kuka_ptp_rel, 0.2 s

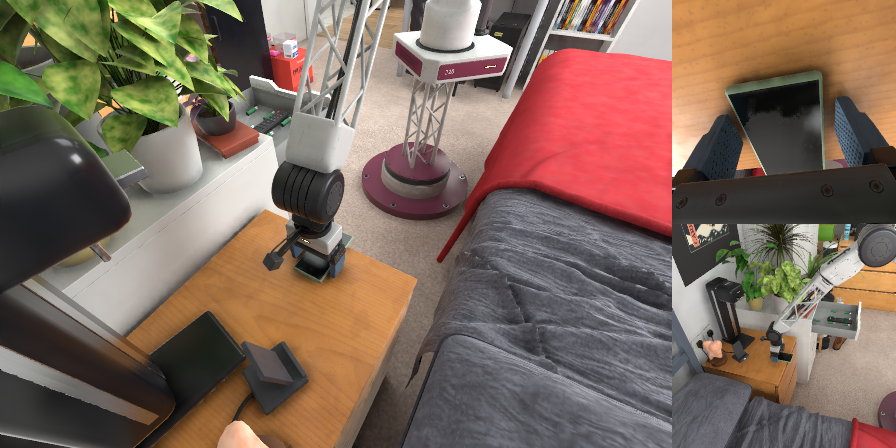R joints 40 47 24 73 0 37 5, 777 -644 13, 0 0 -100, -71 -71 0, 87. Camera 1154 -680 527, -66 14 -74, 23 97 -2

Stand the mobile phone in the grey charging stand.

GRIP(47.0)
